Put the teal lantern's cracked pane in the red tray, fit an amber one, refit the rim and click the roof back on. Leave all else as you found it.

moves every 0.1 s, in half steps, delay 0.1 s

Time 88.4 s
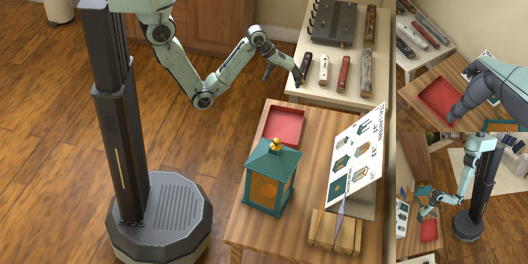C545 R586811638500600500599500488115t519487648i527625649m505626650r484626645e498815619

B499498464
B499498468
R500500500 B499498474
B499498478
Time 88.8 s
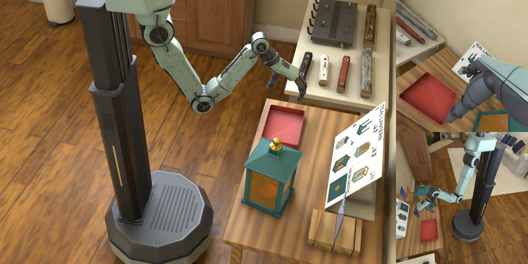C545 R588811625500600500598500479115t519487648i527625649m505626650r484626645e499815615

B499498483
R499500502 B499498487
B500498491
hold
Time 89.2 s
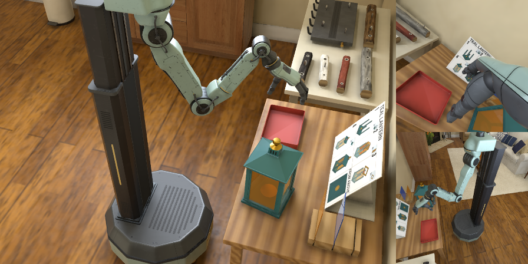C545 R588810617500600500597500474115t519487648i527625649m505626650r484626645e499815611

hold
hold
hold
hold
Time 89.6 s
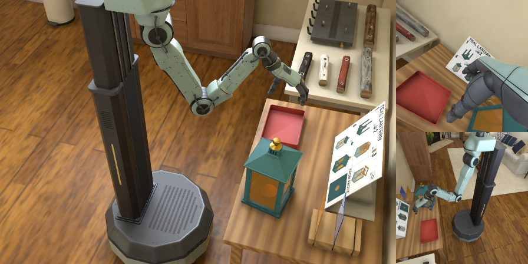C545 R589811617500600500597500474115t519487648i527625649m505626650r484626645e499815611

hold
B500500500
Rr500499500
Ri501500500m501500500r500479501
Ri503500500m502500500r500444487
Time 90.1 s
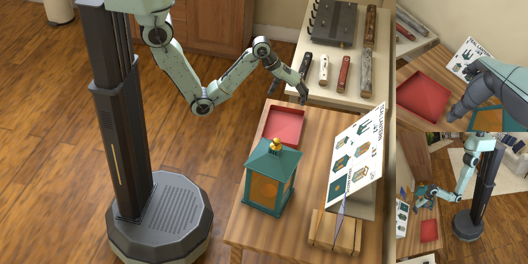C545 R589811617500600500597500474115t519487648i528625649m505626650r484620646e499815611

Rm503500500r502428452
Rr503452441
Rr502482456
hold
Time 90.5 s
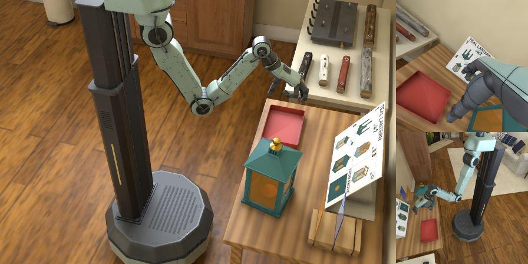C545 R589811617500600500597500474115t519487647i530625649m508626650r486549593e499815611

Rr500499492
hold
R500492500r500501497e500492500
R500478500e500478500
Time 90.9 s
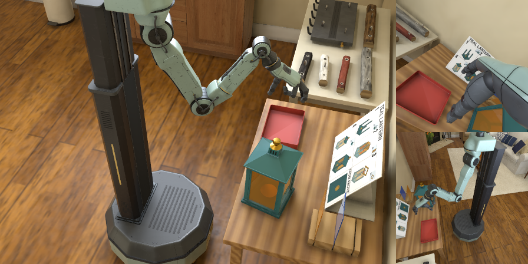C545 R589810617500600500597500474115t519487647i530625649m508626650r486548580e499815611

R500462500e502464499
R500452500e504456501
R500448500e506454500
R500452500e504456501
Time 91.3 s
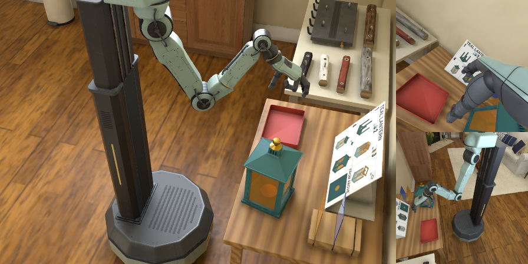C545 R589801617500600500597500474115t519487647i530625649m508626650r486549580e500807611

R500458500e500458500
R500460500e500460500
R500462500e498462501
R500466500e496462499
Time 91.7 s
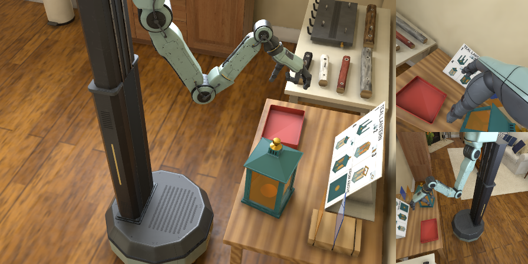C545 R589791617500600500597500474115t519487647i530625649m508626650r486549580e500796611

R500478500e489468499
R500492500
hold
hold
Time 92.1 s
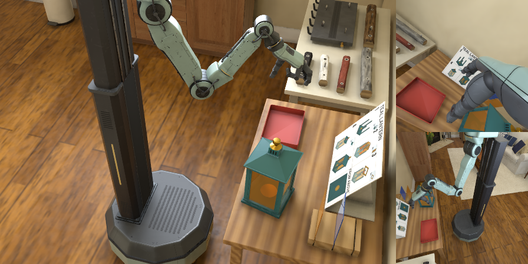C545 R589788617500600500597500474115t519487647i530625649m508626650r486549580e499792611

hold
hold
R496480495
R495462483500502500500t500502501i500496501m500498500
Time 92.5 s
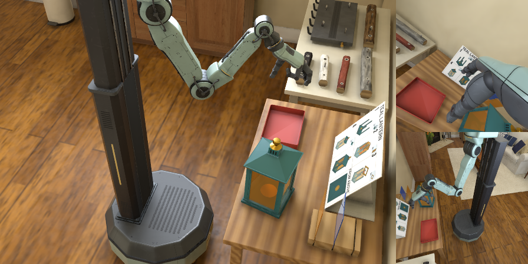C545 R588786617500600500597500474115t519487647i530625649m508626650r486549580e500791611

R489470453500504500500t500505501i500492501m500495500
R482486422500506500500t500508501i501490500m500492500
R477496405500508500500t500510501i501490500m500490500
R475500399500510500500t500509501i500491500m500489500
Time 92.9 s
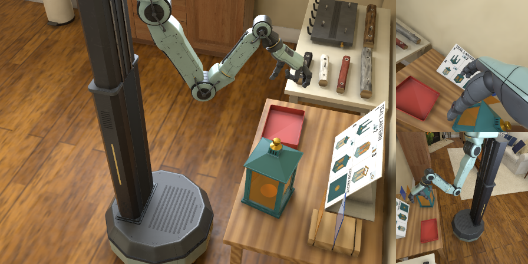C545 R585782602501600500595500470102t520494648i531613650m508617650r486549580e500792605

R473504400501510502500t500506500i500490500m500489500
R473506401499510502500t500504499i500490500m500490500
R475506401498510501500t500503498i500490500m500490500
R475504401498508501500t500507499i500495500m500495500
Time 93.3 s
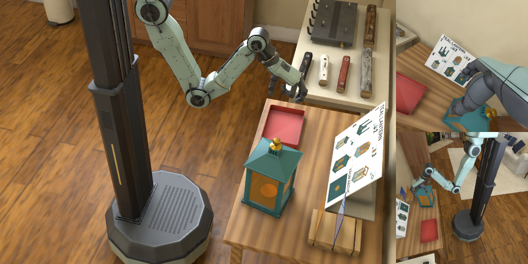C545 R580783583500600500593500464082t520502649i531602650m508605650r486549580e497792599

R475504399498508501500t500509500i500497500m500495500
R475504399500510500500t500510500m500496500
R475504401500510500500t500503500i500497500m500497500
R475504401498510501500t500511500i499493500m500493499r500500497
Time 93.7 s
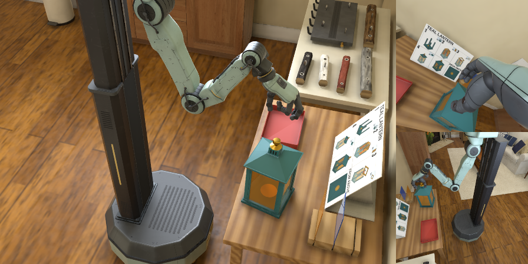C545 R573784558500600501590500457066t520513649i531597650m508598650r486549580e494793589

R477504407498510501500t500501500i500499500m500499500r501500500
R477504415498508499500t500503500i500500499m500499500
R484504436498506499500t500498500i500504500m500502501r500500502
R490502459498504501500i500502500m500501500
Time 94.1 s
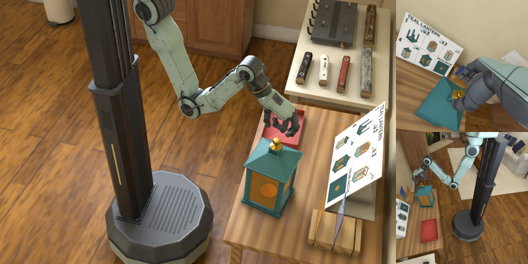C545 R568785539500600501588500452060t520516649i530595650m508596650r487549580e492792582

R494500481m500501500
hold
hold
hold
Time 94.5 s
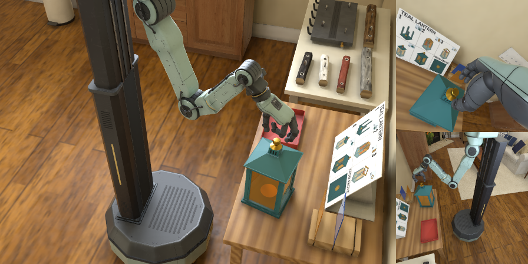C545 R568785537500600500587500451062t520516649i530597650m508597650r487549580e492792581

hold
R501514498500502500500
R503532495
R501542498
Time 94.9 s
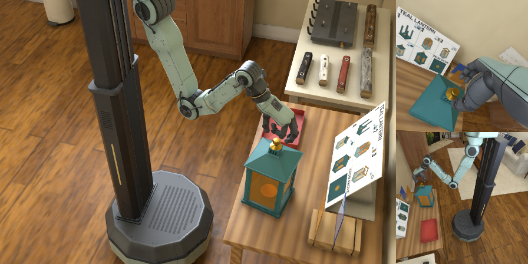C545 R568787536500600500587500451062t520516649i530597650m508597650r487549580e492792581

R502546499
R500550500
R500548500t500502500i500498500m500498500
R498540501t500505500i500495500m500495500
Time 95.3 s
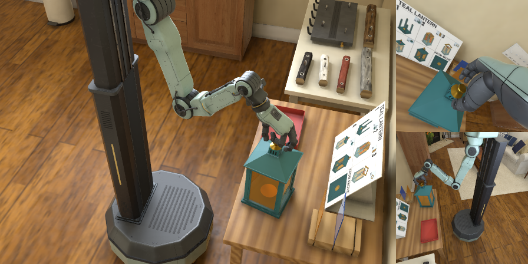C545 R568798536499600500587501451062t520516649i530597650m508597650r487549580e486794585

R500528500m500495500
R500516500t500505500i500495500m500495500
R500506500t500504500i500495500m500495500
R500502500t500504500i500495500m500495500
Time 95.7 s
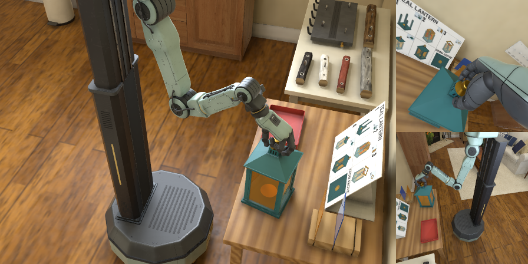C545 R568803536500600500587500451049t520522649i530590650m508590650r487549580e483796588

R500502500t500504500i500495500m500495500
Rt499504500i500495500m500495500
Rt499505500i500495500m500495500
Rt500505500i500495500m500495500
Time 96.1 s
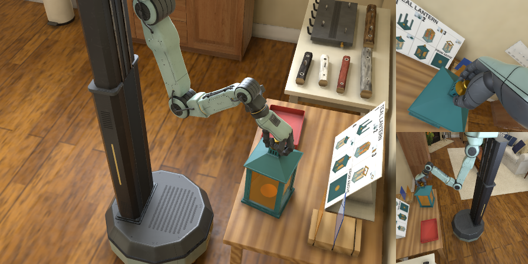C545 R568804536500600500587500451039t520526649i530584650m508584650r487549580e483796588

Rt500501500i500499500m500499500
Rt501511498i500496499m500495498r500500498
Rt502522494i499491497m500490496r500500496
Rt503529491i499487496m499487495
R500496500t502527492r500500496
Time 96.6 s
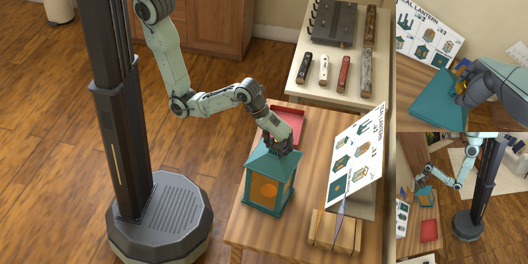C545 R568804536500600500587500451034t520529649i531582650m508582650r487549577e483796588

Rt502528492i498486497m499486495r500500497
R500492500r500500497
R500490500r500501497
R500486500
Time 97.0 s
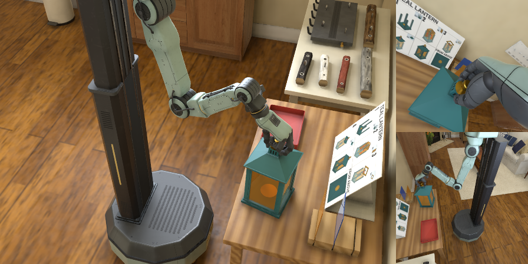C545 R568804536500600500587500451034t519529649i530582650m508582650r487549573e483796588

R500480500i499486496r500501497
R498478501
R500472500r500501497
R500472500
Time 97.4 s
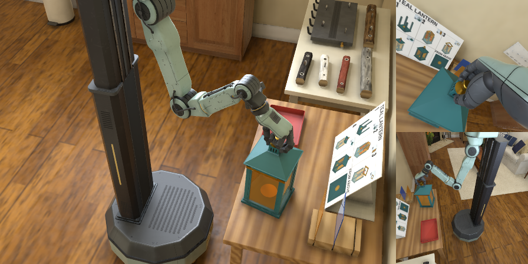C545 R568799536500600500587500451034t519529649i531582650m508582650r487550570e484795587

R500478500
R500486500t503528492r500501499
hold
hold
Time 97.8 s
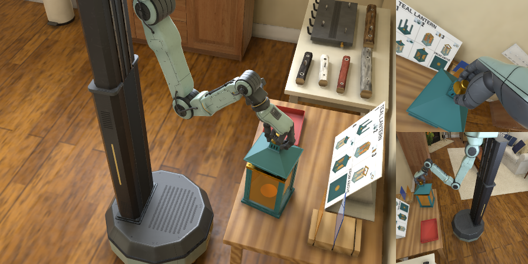C545 R568796536500600500587500451034t519529649i531582650m508582650r487552568e487794585

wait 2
R503480503
R512464511502498499500
R534468530501494498500
R556482550499490498500
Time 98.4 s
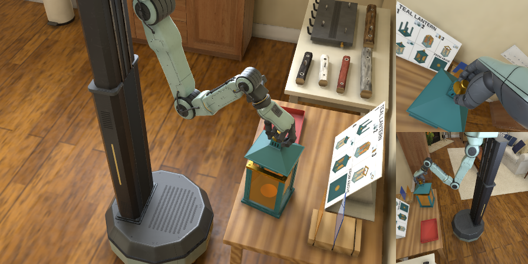C545 R569792537500600500587500451034t519529649i531582650m508582650r487552568e489793584

R570492563499488498500
R575496566501488498500
R575500566503488495500
R575502566503488495500
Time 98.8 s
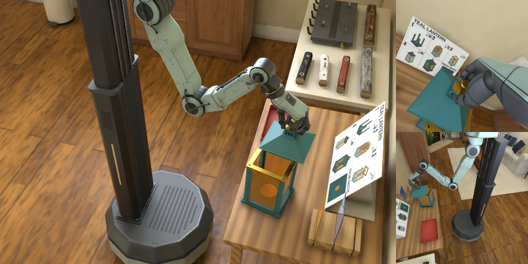C545 R584790549501600500591499458034t519529649i531582650m508582650r487552568e497791586

R575504566501488496500
R573512564501488496500
R565536558501488496500
R553560547501490496500
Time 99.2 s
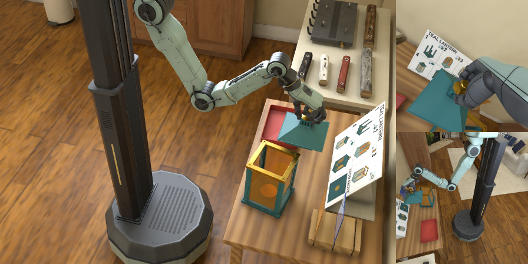C545 R602793566504600502595497468034t519529649i531582650m508582650r487552568e505788591

R531580528
R514592513501498498500
R504600505
R500600500
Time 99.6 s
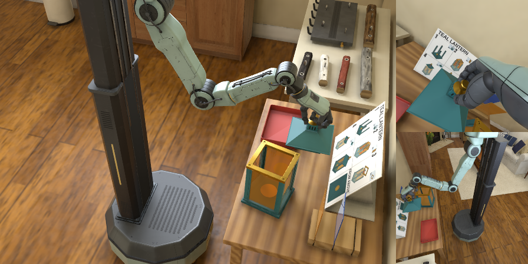C545 R609808571504600502596497472034t519529649i531582650m508582650r487552568e502790593

R498602499
R498602499
R498600499
R495600497
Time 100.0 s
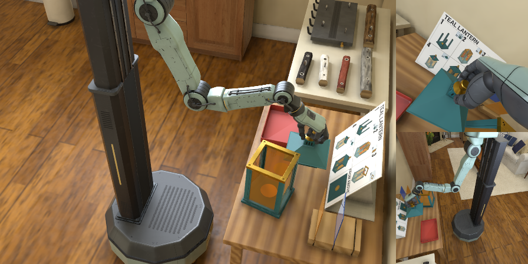C545 R609831572504600503596497472034t519529649i531582650m508582650r487552568e495793595

R497594497
R498582499
R498560499
R498538499
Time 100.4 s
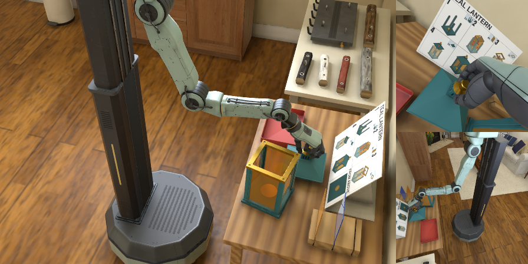C545 R609851572504600503596497472034t519529649i531582650m508582650r487552568e493794596

R497516497
R498504499
hold
Rt504528492i498485496
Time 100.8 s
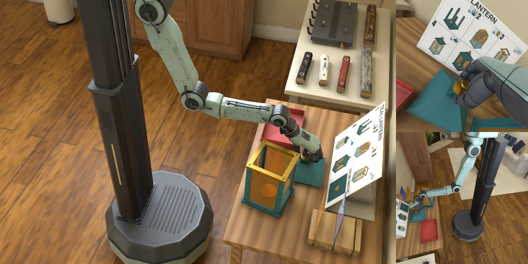C545 R609856571505600503596496472034t519529649i531582650m508582650r487552568e493794596

Rt503522495i498489497m500490497
R499500498t501507499i499496499m500497499
Rt499500500i501500500m500501500
Rt499500500i500501500
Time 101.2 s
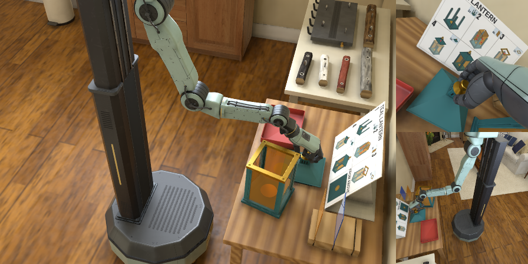C545 R609857571505600502596496472035t520528649i530582650m508582650r487552568e493794596

R498498501t499500500i500501500m500501500
Rt500500499i500501500m500501500
R500498500t500498500i500502500m500503500
R500496500t500494500i500506500m500507500r500499503
Rt500491500i500509500m500509500r500499506
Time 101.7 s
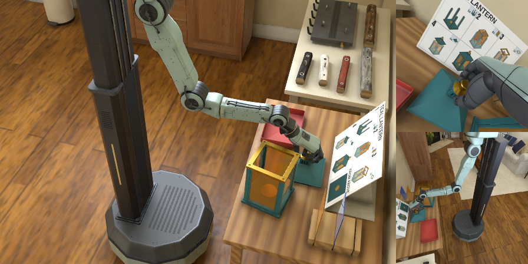C545 R609856571505600502596496472041t519525649i531585650m508586650r487552568e493794596

Rt500491500i500510500m500510500r500499506
Rr500499506
Rr500499505
Rr500498505
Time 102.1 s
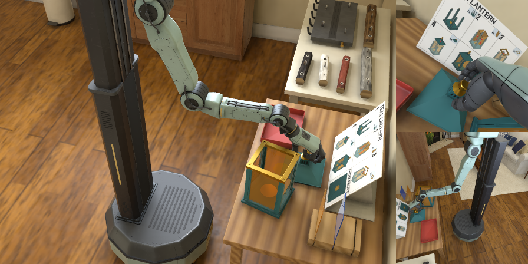C545 R609856571505600502596496472062t519516649i531596650m508597650r487550576e493794596

R500496500
R500480500
R500460500
R500434500
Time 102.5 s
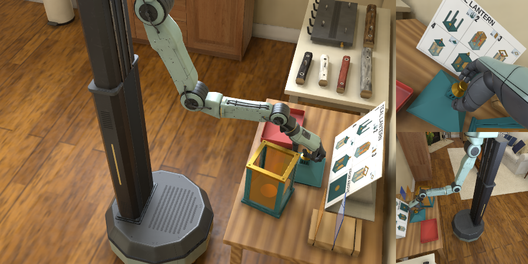C545 R609851571505600502596496472063t519515649i531596650m508597650r487548579e493794596

R498414501
R493402498
R485402492t500502500i500498500m500498500
R473404485501504502500t500506500i500495500m500495500
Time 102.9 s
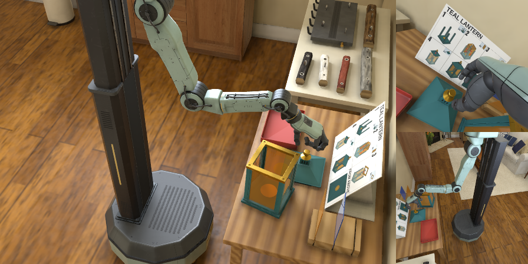C545 R607831571506600502596495471062t519515649i531596650m508597650r487548579e493794596

R458410479501506502500t500509500i500491500m500491500
R444422472499506502500t500505500i500495500m500495500
R434432467499508504500t500504500i500494500m500495500
R425442464499508504500t500504500m500496500
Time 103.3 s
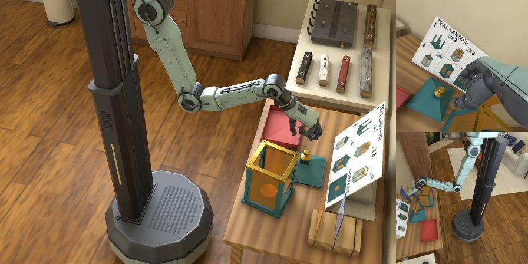C545 R596813565505600501594496466047t519523649i531588650m508589650r487548579e489795595

R420452461499508504500t500500499i500499500m500499500
R415466458502510506500t500505499i500497499m500497499r500500499
R410480455502512506500t500501500i500499500m500499500r500500501
R410496455499512504500t500502500i500498500r500501500
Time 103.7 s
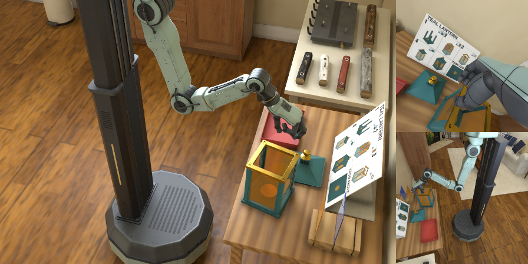C545 R579806557504600501592497460040t519526648i531585650m508586649r487548579e484796594

R410508455499510504500t501506499i499497499m500497499r500501498
R413518459499510504500t500501500i500501500m500499500r500500501
R423522464499510504500t500499500m500501500r500499501
R442518473499506504500
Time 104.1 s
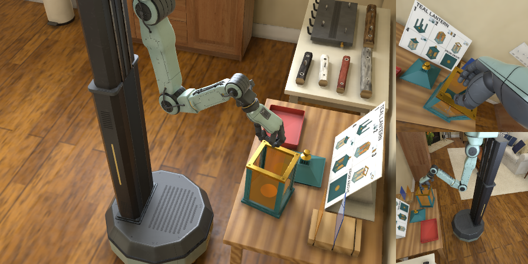C545 R558808547502600501588499453037t520528648i531585650m508585649r487548580e470799598

R461512482499504504500
R483508490
hold
hold
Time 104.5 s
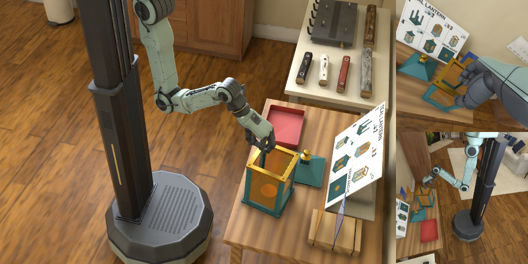C545 R553810545500600500587500451039t520527648i531585650m508586650r487548580e467800599

hold
hold
R499512498
R499528498
R498540499500502500500
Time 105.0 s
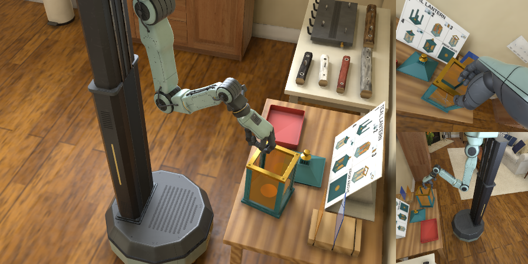C545 R553811545500600500587500451039t520527648i531585650m508586650r487548580e467800599

R498544499t500501500i500498500m500499500
R499538498t500504500i500495500m500496500
R500526500i500495500m500496500
R500514500i500495500m500496500
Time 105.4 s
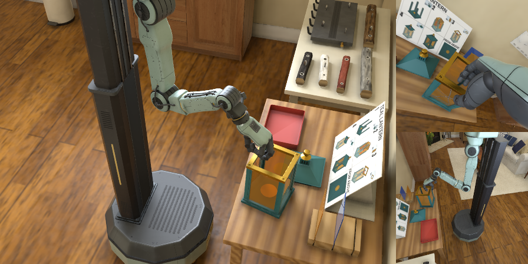C545 R553820544500600501587501450036t520528648i531583650m508584650r487548580e463800602

R500506500t500503500i500495500m500496500
R500502500i500495500m500496500
Rt500503500i500495500m500496500
Rt500503500i500495500m500496500
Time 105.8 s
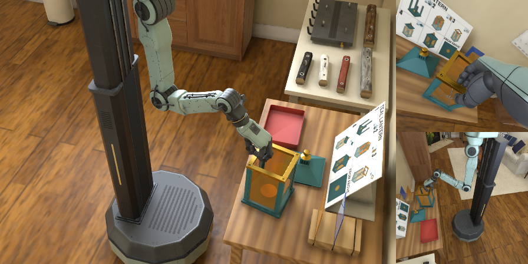C545 R553822544500600500587500450026t520532648i531577650m508579650r487548580e462800602

Rt500503500i500495500m500496500
Rt500503500i500494500m500496500
Rt500504500i500500499m500496500
Ri499501499m500495500
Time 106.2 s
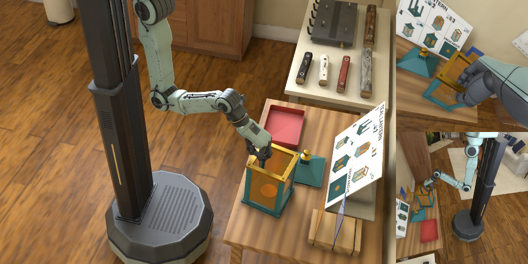C545 R553822544500600500587500450018t520535648i531571651m508574650r487548580e462800603

R498502501t500499500m500495500
Rt500504499i499496499m500498499
R500504500t501515496i499491498m499494497r500501497
Rt502525492i498487496m499489494r500500496
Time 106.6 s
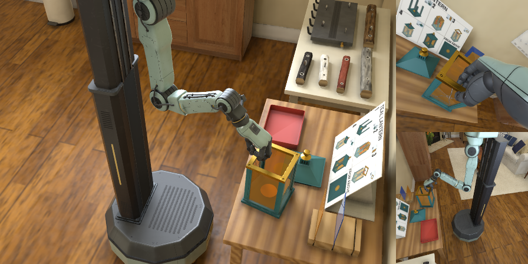C545 R553822544500600500587500450015t520537648i530571649m508571650r487548580e462800603

Rt503526491i498487496m499488494
Rt503526490i498486495r500500497
Rr500500497
Rr500500497
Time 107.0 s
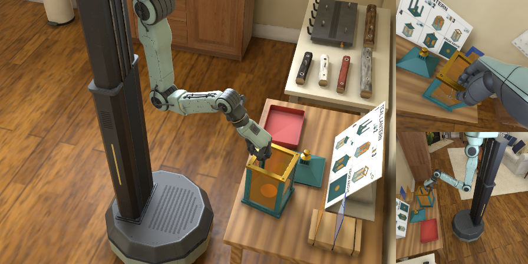C545 R553822544500600500587500450012t520539648i530570650m508571649r487548575e462800603

Rr500501497
Rt502525491r500501497
hold
R500500500498500499500r500501497
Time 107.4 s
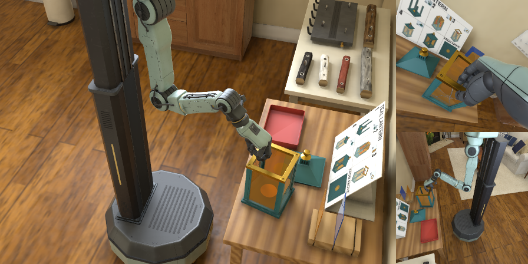C545 R553822544500600500587500450012t520539648i531570650m508571649r487549571e462800603

R498498501496500493500
R498494501493500490500
R496490501492500488500r500502498
R497480503492500488500
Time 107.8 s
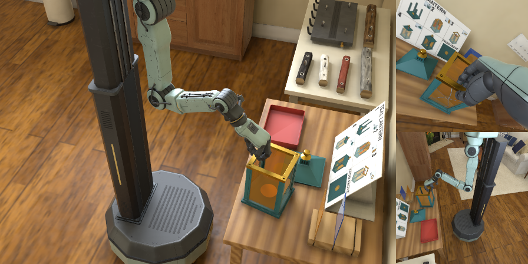C545 R553822544505600497587494450012t520539648i531570650m508571649r487550568e459800605

R499464502
R500460500
R502466499
R502478499
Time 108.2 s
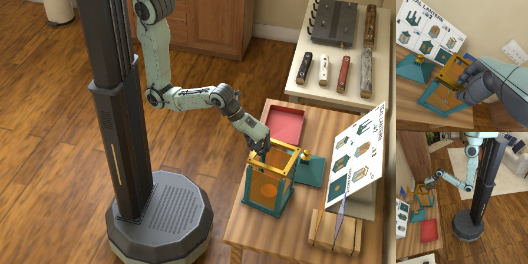C545 R553814544510599494586489451012t519540648i531570650m508571650r487552567e458800605

R500488500
hold
hold
Ri497485494
